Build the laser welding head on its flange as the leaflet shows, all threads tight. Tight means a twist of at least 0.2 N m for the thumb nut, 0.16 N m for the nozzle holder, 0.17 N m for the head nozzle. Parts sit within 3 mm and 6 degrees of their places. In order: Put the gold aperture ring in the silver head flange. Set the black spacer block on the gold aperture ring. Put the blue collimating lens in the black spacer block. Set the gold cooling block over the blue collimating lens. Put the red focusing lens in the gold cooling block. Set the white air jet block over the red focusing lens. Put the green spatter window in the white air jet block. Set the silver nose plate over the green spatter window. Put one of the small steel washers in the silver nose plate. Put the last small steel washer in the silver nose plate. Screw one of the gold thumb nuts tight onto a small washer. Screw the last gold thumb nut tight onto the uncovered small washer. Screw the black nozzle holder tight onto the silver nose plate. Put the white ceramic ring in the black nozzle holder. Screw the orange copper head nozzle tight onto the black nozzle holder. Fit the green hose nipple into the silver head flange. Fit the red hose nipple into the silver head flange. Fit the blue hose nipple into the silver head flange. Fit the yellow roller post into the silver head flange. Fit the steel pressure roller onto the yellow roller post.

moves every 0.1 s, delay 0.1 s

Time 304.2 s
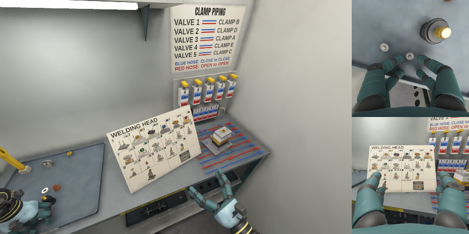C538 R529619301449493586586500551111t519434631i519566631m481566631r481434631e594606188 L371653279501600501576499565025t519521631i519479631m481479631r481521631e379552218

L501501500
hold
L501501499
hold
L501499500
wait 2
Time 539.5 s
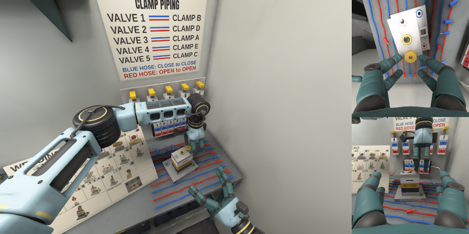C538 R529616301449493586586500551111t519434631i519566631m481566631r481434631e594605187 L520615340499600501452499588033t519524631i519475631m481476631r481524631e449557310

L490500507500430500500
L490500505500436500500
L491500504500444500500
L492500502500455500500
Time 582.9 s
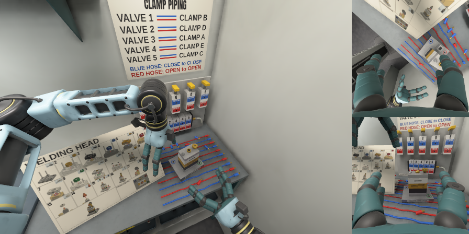C538 R528615300449493586586500551111t519434631i519566631m481566631r481434631e593605187 L488591313501600501542499591112t519566631i519434631m481434631r481566631e412545301

B470552500
B468556500
B466559500
B465560500
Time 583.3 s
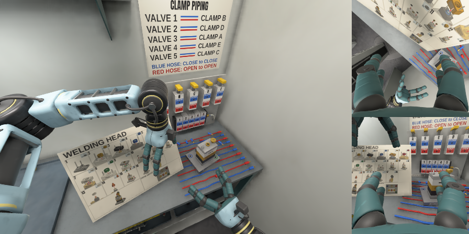C538 R529615301449493586586500551111t519434631i519566631m481566631r481434631e597605188 L489591313501600501542499591112t519566631i519434631m481434631r481566631e416545303

B465559501
B467557501
B469553500
L501500500 B473548500
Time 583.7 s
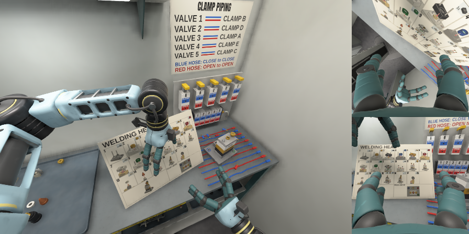C538 R529615301449493586586500551111t519434631i519566631m481566631r481434631e594605188 L489591314501600501542499591112t519566631i519434631m481434631r481566631e414545303

B476541500
B481533500
B486524500
B491515500
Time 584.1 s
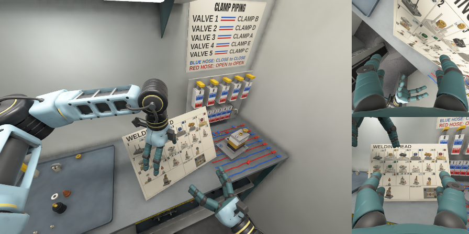C538 R530615301449493586586500551111t519434631i519566631m481566631r481434631e596605188 L489591314501600501542499591112t519566631i519434631m481434631r481566631e415545303

hold
hold
hold
hold
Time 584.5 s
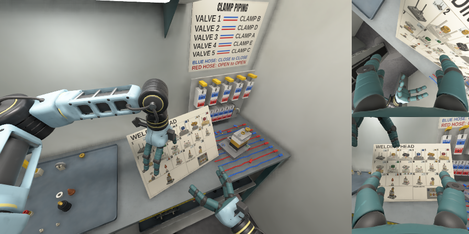C538 R529616301449493586586500551111t519434631i519566631m481566631r481434631e593605187 L489591313501600501542499591112t519566631i519434631m481434631r481566631e413545302

hold
L497499498t500499500i500501500m500501500r500499500
L495498498500498500500t500497501i500505502m500505502r500495502
L491497498500495500500t500491503i500513504m500513504r500487504
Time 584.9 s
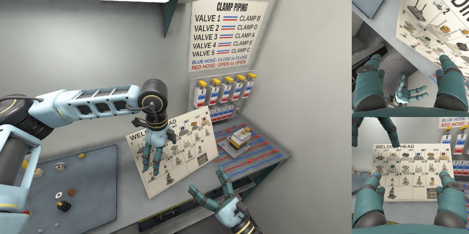C538 R529615301449493586586500551111t519434631i519566631m481566631r481434631e594605187 L488591313501600501541499591112t519565631i519435632m481435631r481565631e413545302

L485495497500491500500t500496500i500504500m500504500r500495500
L477494495500488500500t500492498i500507498m500507498r500493498
L469492493500484500500t500493498i500505498m500505498r500495498
L462490492500481500500t500497501i500505501m500506501r500494501
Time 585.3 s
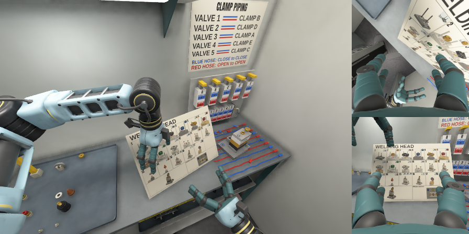C538 R529615301449493586586500551111t519434631i519566631m481566631r481434631e594605187 L482590312501600501531499595095t519555631i519444632m481444632r481555632e407545299

L458488492500479500500t500486501i500522501m500522501r500477501
L455487492499477500500t500490499i500507499m500508499r500492499
L454487491499476501500t500493498i500505498m500506498r500494498
L454488491499476501500t500492499i500504498m500505498r500494498
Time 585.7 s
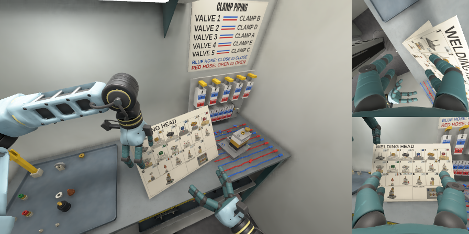C538 R529615301449493586586500551111t519434631i519566631m481566631r481434631e594605187 L469586310501600501507499600073t519544631i519456632m481456632r481543632e396546290

L455488492499476501500t500488500i500509499m500510499r500490499
L455488493499476501500t500488500i500511500m500511500r500488500
L454488493499476501500t500488500i500511500m500512500r500488500
L454489495500476501500t500489500i500512500m500512500r500489500
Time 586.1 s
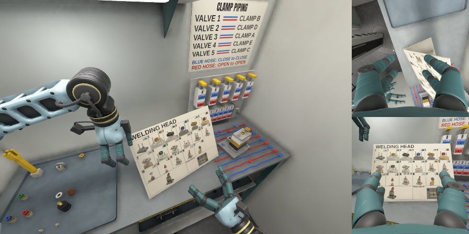C538 R529615301449493586586500551111t519434631i519566631m481566631r481434631e594605188 L453582308501600501478499598047t519530631i519467632m481469631r481530631e386548279

L455494498500476501500t500495500i500511500m500505500r500495500
L456500502500476501500t500496500i500506500m500505500r500496500
L456506507499476501500t500498499i500503499m500503499r500497499
L455510511499476501500t500492498i500509497m500512497r500488497
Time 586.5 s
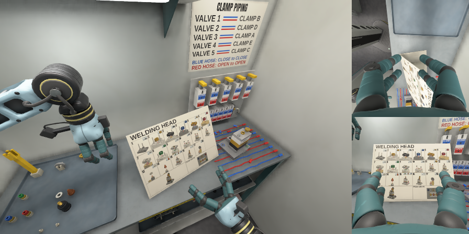C538 R529615301449493586586500551111t519434631i519566631m481566631r481434631e594605188 L441582309501600501457500590034t519525631i519475631m481474631r481525631e380551268

L454512513500476501500t500497499i500506499m500505499r500495499
L454513513500476501500t500493498i500512497m500510497r500490497
L455513513500476501500t500503501i500497501m500496501r500505501
L455513513500476501500
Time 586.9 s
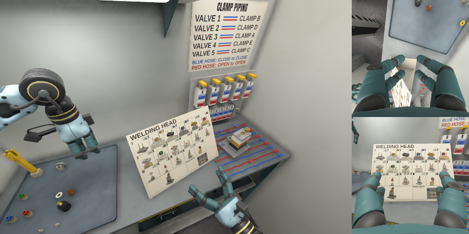C538 R529615301449493586586500551111t519434631i519566631m481566631r481434631e594605188 L425586314501600500433500574022t519520630i519482630m481481630r481519629e377554259

L456513514500475501500m500494502r500507502
L457513515500475501500
L457513515500476501500
L457513515501476501500
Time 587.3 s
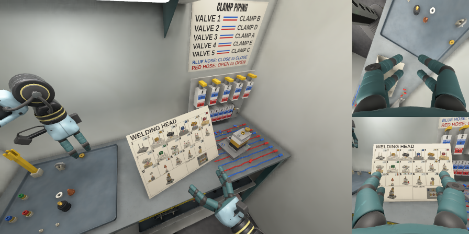C538 R529615301449493586586500551111t519434631i519566631m481566631r481434631e594605188 L411590319501600499416501554030t519523631i519477631m481477631r481523631e376555254

L456513515501476501500
L456514515501476501500
L460518517500476501500
L465522519500476501500
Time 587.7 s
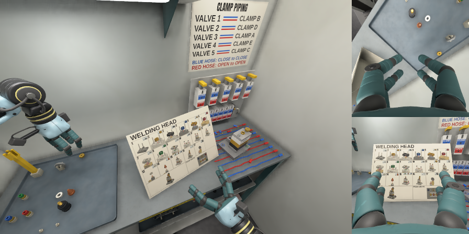C538 R529615301449493586586500551111t519434631i519566631m481566631r481434631e594605188 L399594323501600500406501533030t519523631i519477631m481477631r481524631e376556252

L470526522500476501500
L473529524500476501500
L475531524501476501500
L475532524501475501500
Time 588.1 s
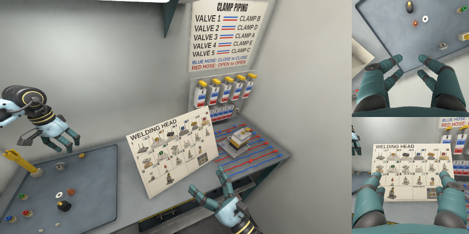C538 R529615301449493586586500551111t519434631i519566631m481566631r481434631e594605187 L389604331501600499400501505030t519523631i519477631m481477631r481524631e376556255

L476531523501475501500
L475530523501476501500
L474530524501476501500
L474530524501476501500
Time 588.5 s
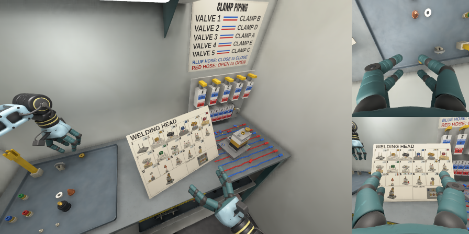C538 R529615301449493586586500551111t519434631i519566631m481566631r481434631e594605187 L381614338501600499402501479030t519523631i519477631m481477631r481524631e378557261

L474531524501476501500e509501526
Re500500500 L475532523501476501500
L479534520501480501500e511503526
Re500503500 L484537515501484501500
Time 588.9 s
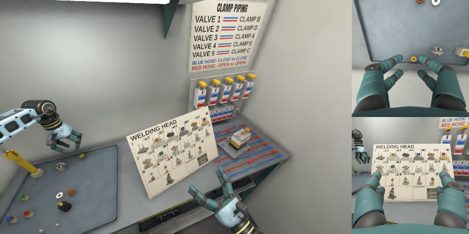C538 R529616301449493586586500551111t519434631i519566631m481566631r481434631e594605187 L373624345501600498409501458030t519523631i519477631m481477631r481524631e381559269

L490536510501490501500e509505519
L495535506
L498529503
L500523500
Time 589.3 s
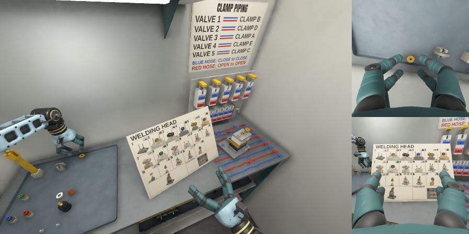C538 R529616301449493586586500551111t519434631i519566631m481566631r481434631e594605187 L371635348501600499413500450030t519523631i519477631m481477631r481524631e384561275

L500515499
L501507499
hold
hold
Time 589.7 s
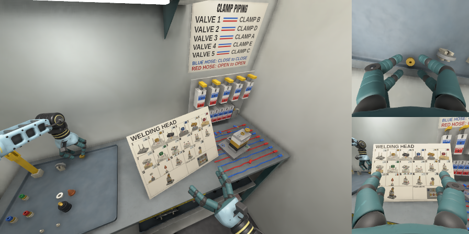C538 R529617301449493586586500551111t519434631i519566631m481566631r481434631e594605187 L371639348501600499413500450030t519523631i519477631m481477631r481524631e384562275

hold
hold
hold
L502499499
L502498499
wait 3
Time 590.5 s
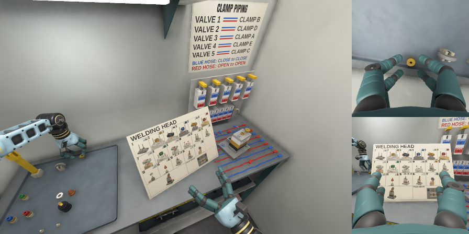C538 R529617301449493586586500551111t519434631i519566631m481566631r481434631e594605187 L371639348501600499413500450030t519523631i519477631m481477631r481524631e384562275

L501500499
L501502499
L501505498
L501507498500500501500
L500509498
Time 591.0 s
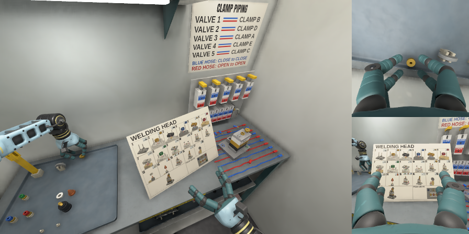C538 R529617301449493586586500551111t519434631i519566631m481566631r481434631e594605187 L371641347500600499413500450030t519523631i519477631m481477631r481524631e384562275

L500509498
L501510498
L501510498
L501510498
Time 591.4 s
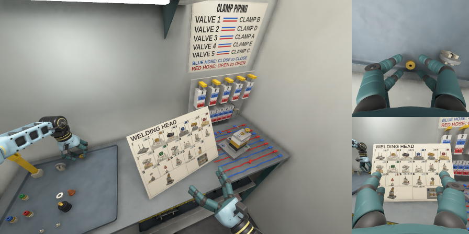C538 R529617301449493586586500551111t519434631i519566631m481566631r481434631e594605187 L371644347500600499413499450030t519523631i519477631m481477631r481524631e385563276

L501510498
L501510498
L501511498
L500510498
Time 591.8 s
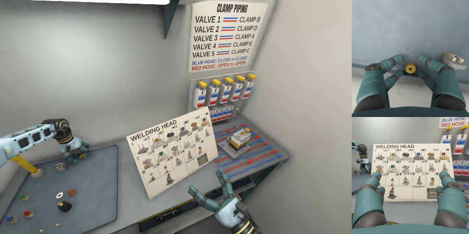C538 R529617301449493586586500551111t519434631i519566631m481566631r481434631e594605187 L371648347500600499413499450030t519523631i519477631m481477631r481524631e385565277

L500509499
L501507499
L501506499
hold
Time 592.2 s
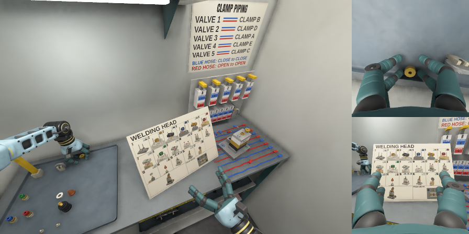C538 R529617301449493586586500551111t519434631i519566631m481566631r481434631e594605187 L371651347500600499413499450030t519523631i519477631m481477631r481524631e386566278

hold
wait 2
L501498498t500498499i500503499m500504499r500497499
Lt500494499i500509498m500510498r500490498
Lt500496500i500504500m500505500r500496500
